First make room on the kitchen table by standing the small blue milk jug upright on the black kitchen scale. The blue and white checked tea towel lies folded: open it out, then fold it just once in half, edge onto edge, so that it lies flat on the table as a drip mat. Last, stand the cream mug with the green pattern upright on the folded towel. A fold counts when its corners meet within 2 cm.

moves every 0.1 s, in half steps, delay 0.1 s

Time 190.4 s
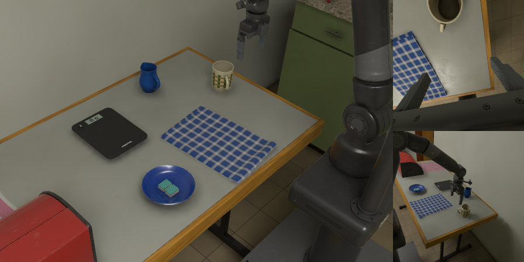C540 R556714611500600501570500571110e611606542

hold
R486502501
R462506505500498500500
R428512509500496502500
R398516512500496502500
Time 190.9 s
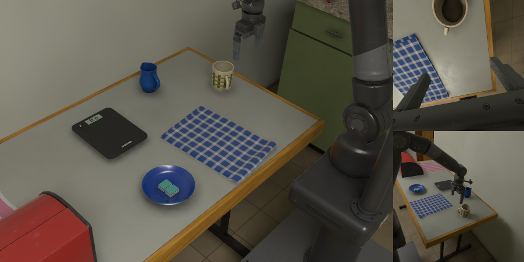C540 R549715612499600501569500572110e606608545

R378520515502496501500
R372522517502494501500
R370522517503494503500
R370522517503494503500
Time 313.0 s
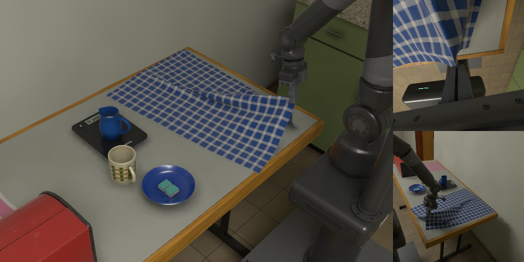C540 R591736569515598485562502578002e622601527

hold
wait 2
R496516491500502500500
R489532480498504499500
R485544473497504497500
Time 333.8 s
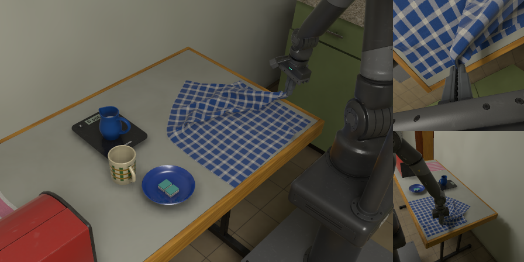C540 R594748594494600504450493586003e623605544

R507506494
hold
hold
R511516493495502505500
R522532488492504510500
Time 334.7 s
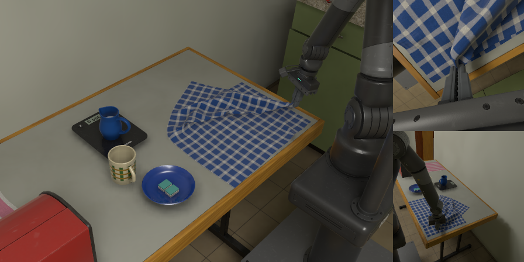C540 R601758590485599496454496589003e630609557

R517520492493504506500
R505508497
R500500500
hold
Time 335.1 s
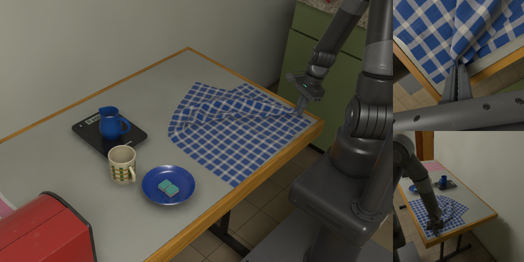C540 R604762589481598493456498590003e634611561

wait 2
R500500500500500500540
R500500500500500500540
R500500500500500500540
R500500500500500500540
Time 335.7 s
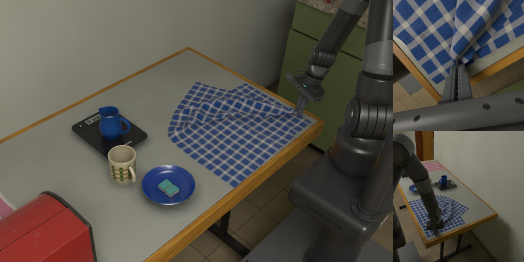C540 R604762589482598493456498590006e634611561

R500500500500500500535
hold
R500498500
hold
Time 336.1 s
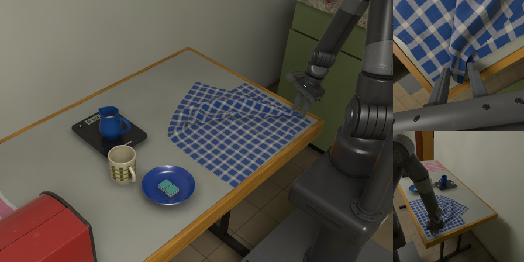C540 R604762589482598493456498590042e634611561

hold
R500500500
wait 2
R500488500
R500468500
R487452507500504498500
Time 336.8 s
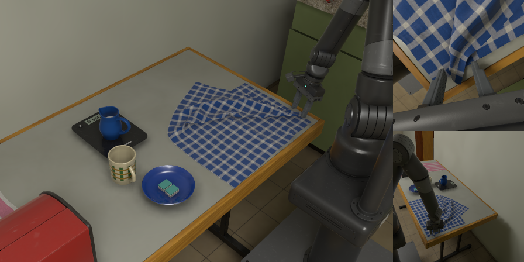C540 R604760589482598493456498590046e633609558

R464444519501510494500
R433448531500516490500
R409460541501522487500
R396470548501526485500
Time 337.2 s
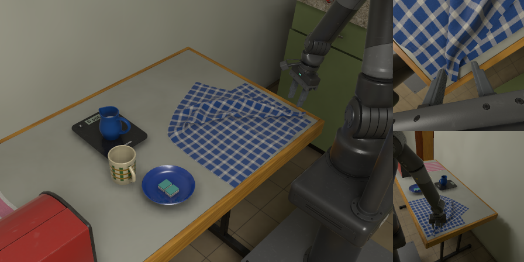C540 R594749593486599494464500593046e625606549

R393472551503528485500
R391474551503528487500
R391476551503528487500
R391482549502528489500
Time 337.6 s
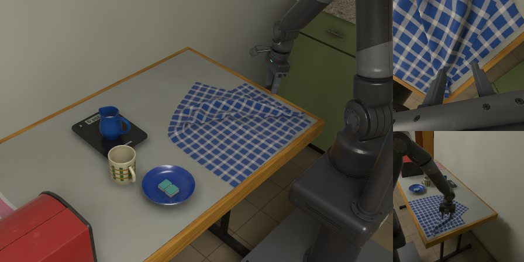C540 R572744604495600498483501599046e612609553

R388488548502530493500
R386496548503530495500
R384504549501530498500
R384510547502530500500
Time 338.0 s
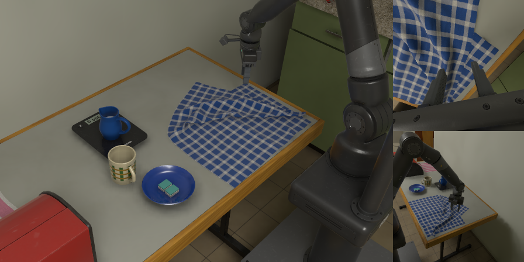C540 R548742613501600499504501600046e597617560

R386510546502530500500
R385510544500528500500
R389510543500528502500
R407510539500524502500
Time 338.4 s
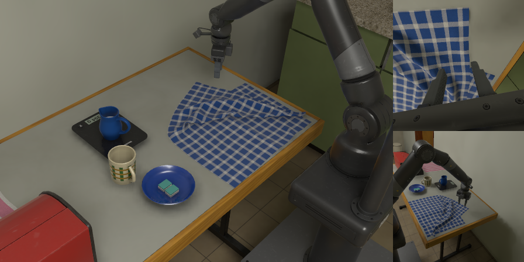C540 R524744623501600499525501597046e582629567

R429506530500518502500
R457504519500510502500
R481502507502504501500
hold
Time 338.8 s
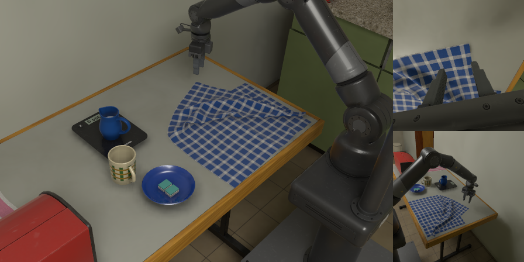C540 R511745628500600499536501593046e575636569

R502498500500500500500
hold
hold
R500516500500502500500
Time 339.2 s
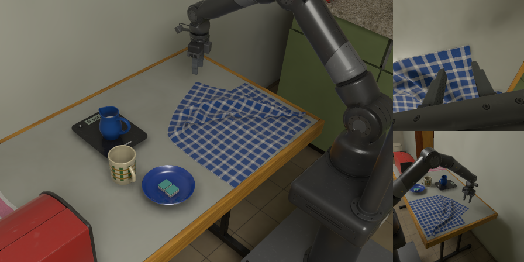C540 R511745628500600499536500593046e575636569

R500532498
R500546498500504500500
R501548498
R501550498500504500500
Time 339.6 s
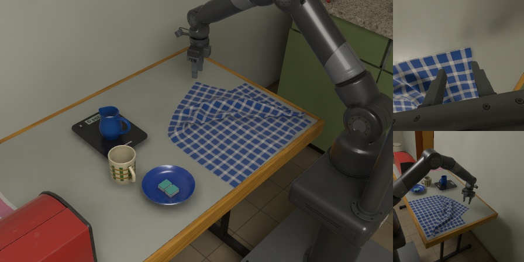C540 R511752627500600499538500593046e573639571

R501550496500504500500
R500546498
R500538498500502500500
R500522498
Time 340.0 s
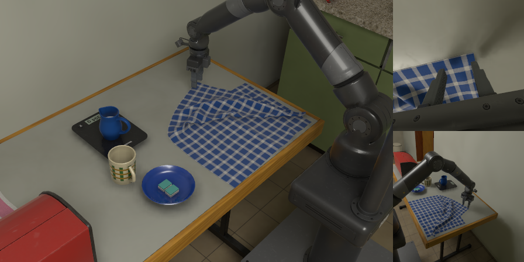C540 R511762627500600499540500592046e570644573

hold
hold
hold
R500502500
R500506500
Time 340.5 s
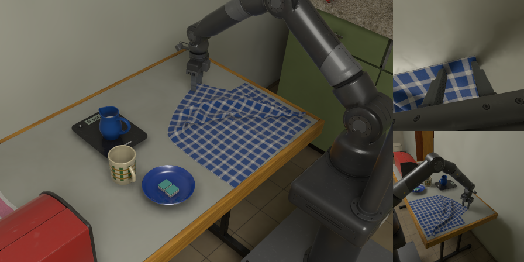C540 R511764627500600499540500592046e570644573

R500510500
R500510500
R500500500
hold
hold
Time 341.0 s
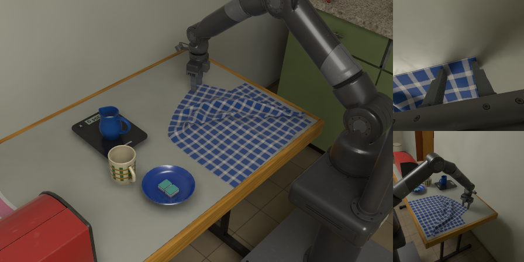C540 R511764627501600500540500592046e570644573

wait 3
R500500500500500500490
R500502500500500500490
R500502500500500500490
hold
hold
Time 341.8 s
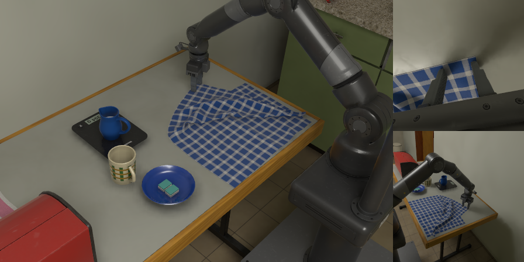C540 R511765627501600500540500592040e570645573

R500504500500500500490
R500504500500500500490
R500502500500500500490
R500504498500500500490
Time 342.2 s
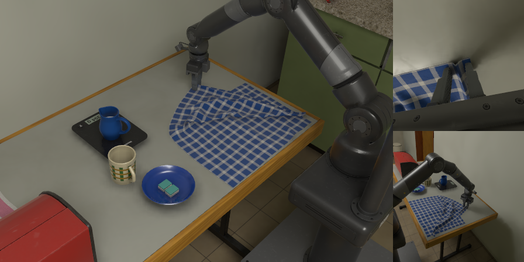C540 R511765627500600500540500592020e570645573

R500504498500500500490
R500502500500500500492
R502504500500500500495
hold
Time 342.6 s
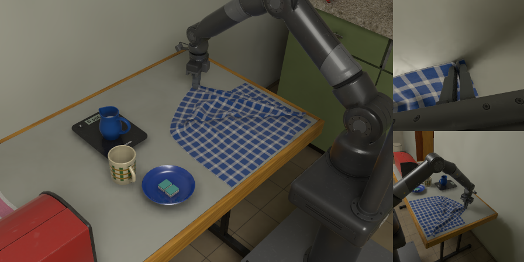C540 R511765627500600500540500592003e570644573

hold
hold
R500502500
hold
hold
R501504498
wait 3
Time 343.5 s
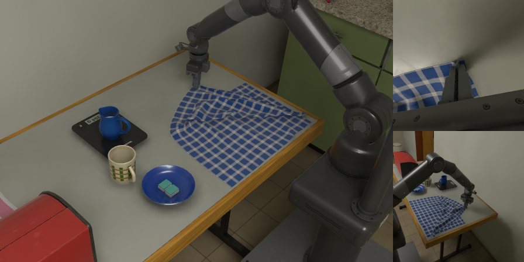C540 R511765627500600500540500592003e570644573

R500502500
hold
R500504500
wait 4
R502502500
hold
hold
R500504500
hold
hold
hold
R500502500
hold
hold
hold
R500504500
hold
hold
R500502500
hold
hold
hold
R500504500
hold
hold
R500502500
hold
hold
hold
R512482489500496500500
R525464475500492502500
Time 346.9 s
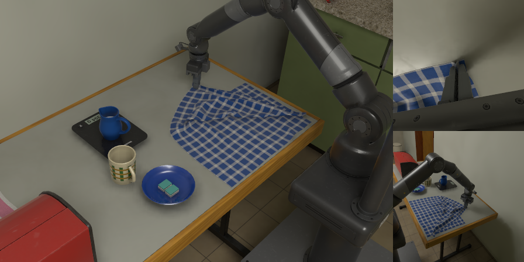C540 R511765627500600500540500592003e570643573

R538438460503488503500
R548424445505482503500
R552416434505478505500
R552420426505476505500
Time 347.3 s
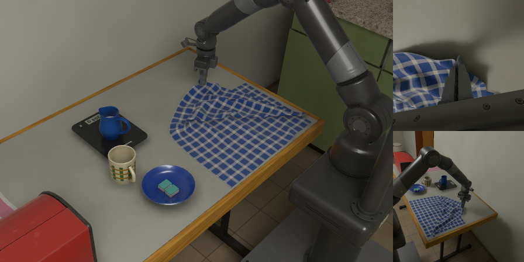C540 R520751618498600503530498595003e582627563

R550428418505474505500
R548434410507472504500
R544444403507470504500
R541452397507468504500
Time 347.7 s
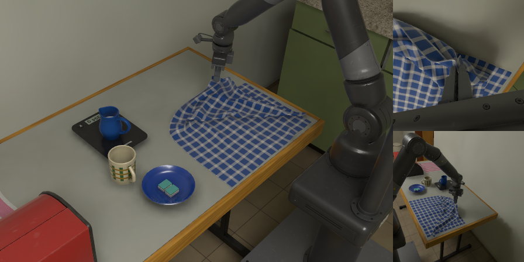C540 R530737600493600507512494599003e597612548

R536462393509466502500
R533470389511466502500
R528482386511466503500
R524492385511466503500
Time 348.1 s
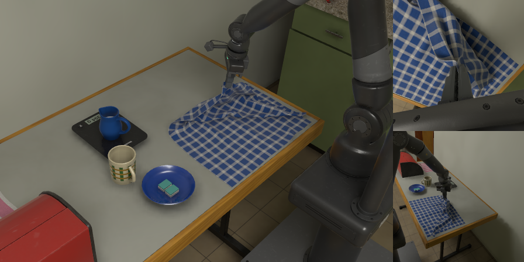C540 R537730578488599512488487598003e610604531

R519502384511466503500
R513510384511466502500
R509522385511466502500
R501532386513468501500
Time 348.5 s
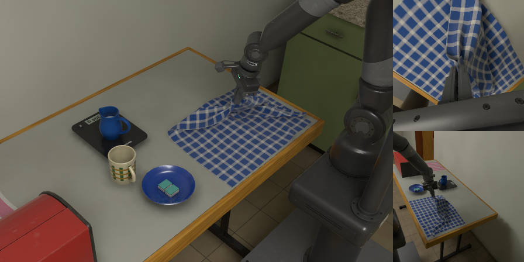C540 R541731553482597516465478591003e618601521

R496542390513470501500
R491550395513472501500
R489554404511474502500
R486554417508476500500
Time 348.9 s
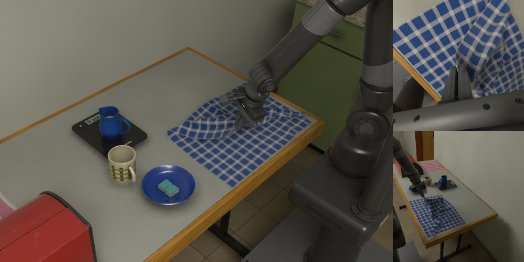C540 R540740531477595521447470579003e610602518

R486548435506482501500
R489536453506488501500
R493520473
hold
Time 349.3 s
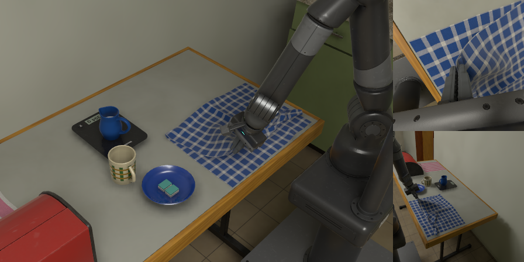C540 R538749518475594523438466570003e599605516

hold
hold
hold
hold
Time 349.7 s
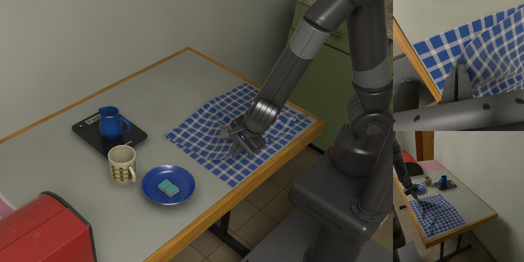C540 R538749518475594523438466571003e599605516

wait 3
R494510493500498500500
R488522484502496500500
R482530478504496499500
R481532474504496501500
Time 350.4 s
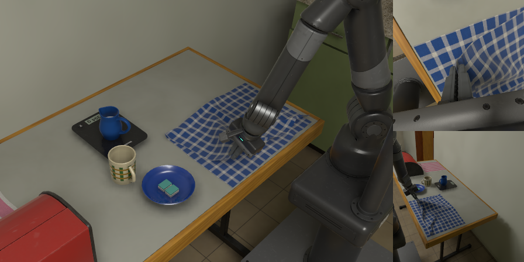C540 R536752516475594524437465569003e593608515

R481534474
R481534474502496501500
R484530477504496499500
R487524481
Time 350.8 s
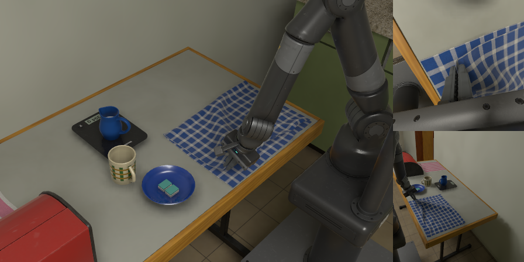C540 R533759510474593525435463567003e583613511

R491514488
hold
hold
hold
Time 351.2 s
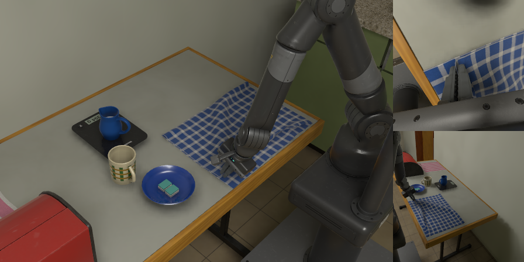C540 R531762508474593526435463566003e580614510

hold
R500498500500500500521
hold
hold
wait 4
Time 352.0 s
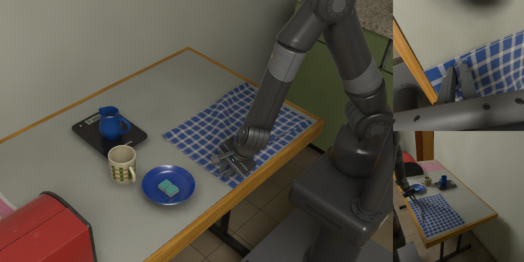C540 R531762508474593526435463566021e580614510

hold
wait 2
R500496500
R497480503498498499500
R494466508494500493500
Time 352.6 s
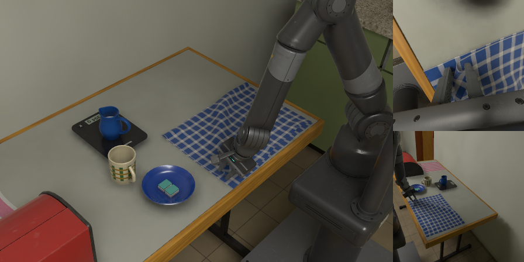C540 R531761508474593526435463566024e582613511

R484474520484500483500
R474490529475500475500e496506577
R467502535471500472500e477520592
R466506531468500471500e467534603
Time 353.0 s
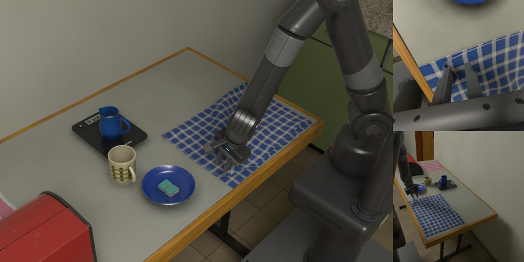C540 R527757513486598514431480570024e582613525

R475520525473500476500e462538588
R488536511485498487500e460536549
R508536490e471520509
R523518476500500500500
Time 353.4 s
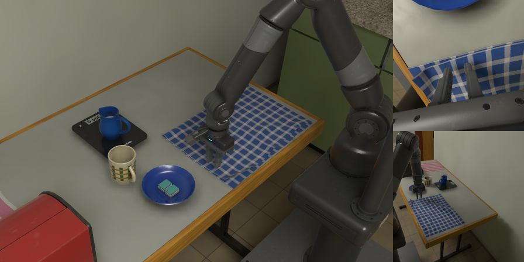C540 R523762517500600499429500571024e575620536

R533504467
R535500465
R533500467
R531498468
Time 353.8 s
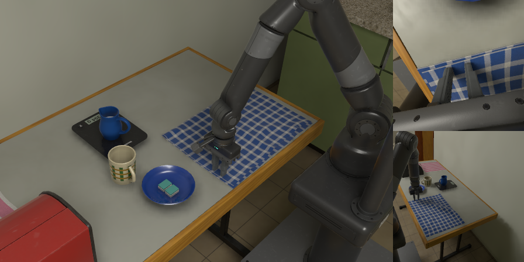C540 R529763510500600500429500571024e576618531

R523498478
R512500489
hold
R500500500
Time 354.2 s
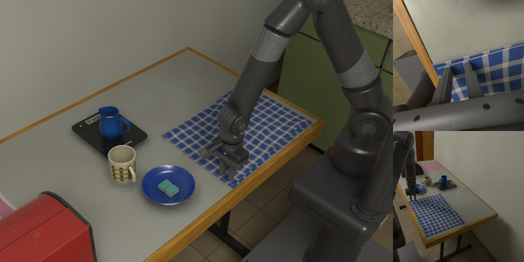C540 R533763506500600500429500571024e577617529

hold
hold
R500476500500500500540
R498450500500500500540
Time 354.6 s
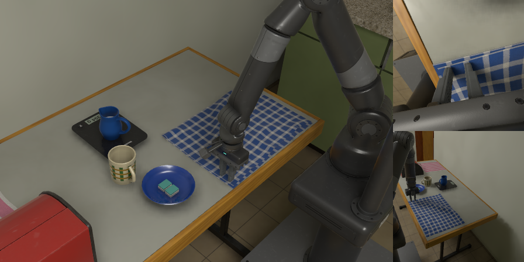C540 R533763506500600500429500571024e578616529

R488424501500506500540
R471414501500514500540
R436418501500532500540
R407430500500548498540
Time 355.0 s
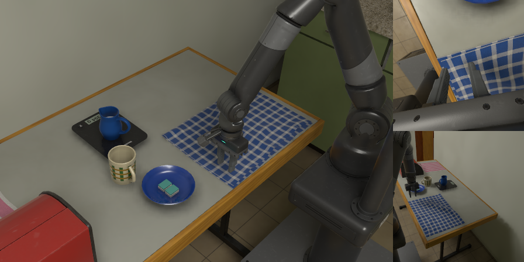C540 R529747506500600500435500576044e589611529

R389438502500556498540
R385440501500558500540
R383442502500560500540
R381446502500560500534
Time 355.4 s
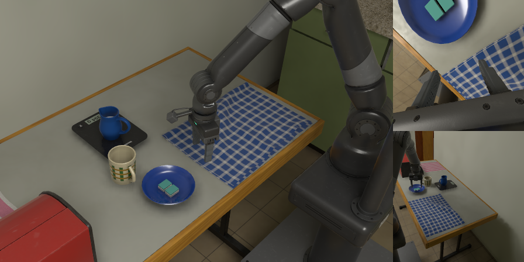C540 R506734507500600499470501595080e581614528

R379458503502564500500
R379472503502568500500
R381486500500570502500
R381498502500570502500
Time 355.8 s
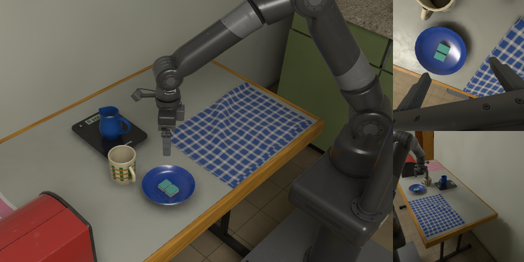C540 R481726507501600500517500599110e567624524

R385504501500568502500
R393506501500564500500
R416504502500550502500
R441504502500536502500
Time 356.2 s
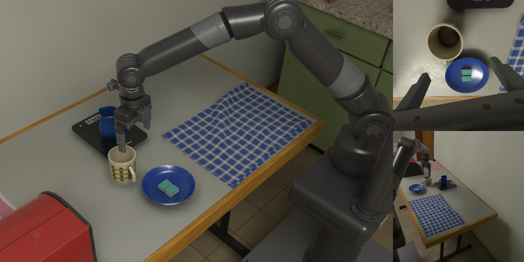C540 R459727507501600499560500580110e552638520

R469500501500518502500
hold
hold
hold
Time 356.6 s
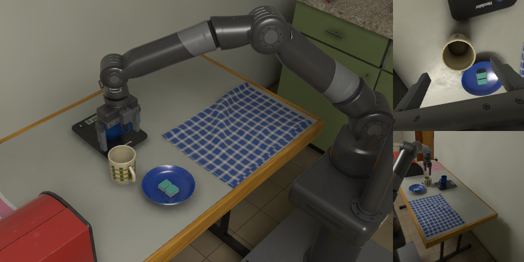C540 R453727507500600499569500573110e549641518

R500518500
R500538500
R500556500
R500562500
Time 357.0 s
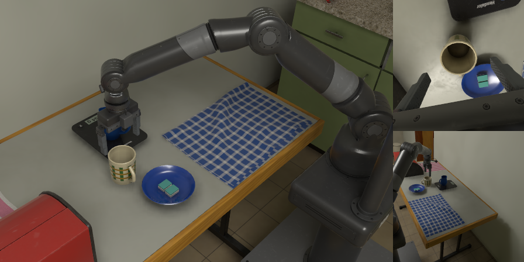C540 R453734507500600499569500573110e548643519

R500564500
R500562500
R500556500
R500554500
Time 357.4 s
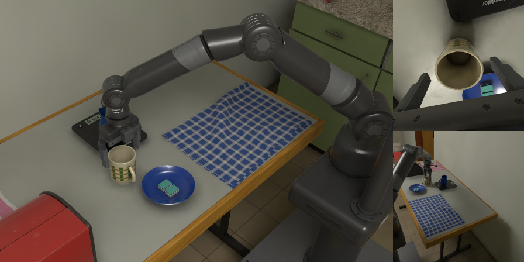C540 R453747507500600499569500573110e544648518

R500548500
R500540500
R500522500
R500508500
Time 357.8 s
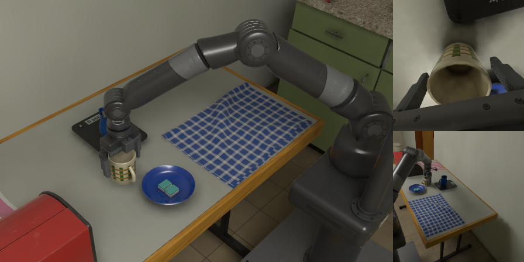C540 R453755507500600500569500573110e542652518

hold
hold
R500498500500502500465
hold
R500498500500500500500
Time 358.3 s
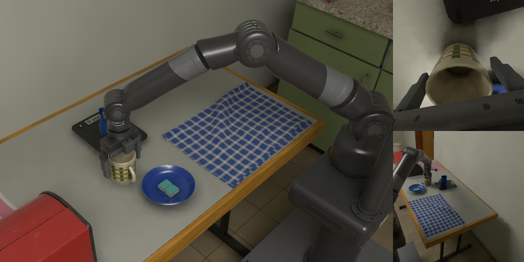C540 R453755507500600500569500572108e542652518

hold
hold
hold
hold
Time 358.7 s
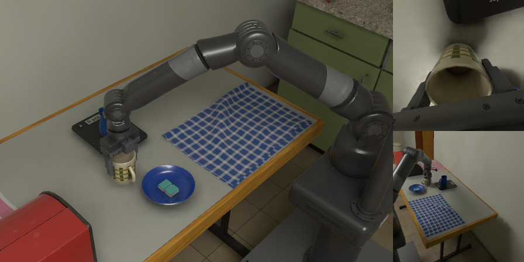C540 R453755507500600499569500572081e542651518

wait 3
R500482500
R500462500
R500442500
R505434503
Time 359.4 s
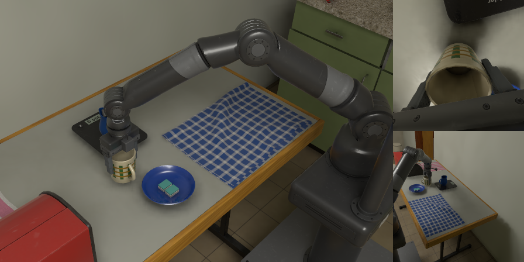C540 R453750507500600500569500572081e544649518

R522434513500498500500e530458515
R544444528
R569468547500496500500
R587486555500494500500
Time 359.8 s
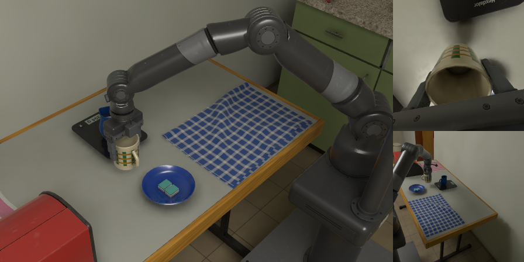C540 R459739511500600500568501573081e552638522

R597498561500494500500
R597498561500494498500
R598498563500494498500
R598496563500494498500
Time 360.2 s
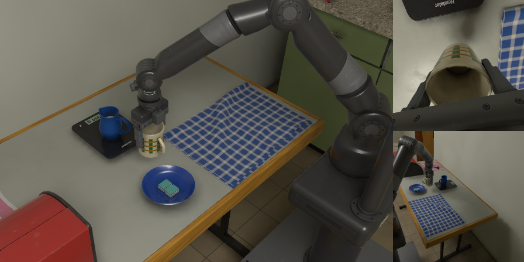C540 R478738523500600499565501576081e566625529

R597496561500494500500
R597498561500494500500
R595498561502494500500
R595498561501494498500
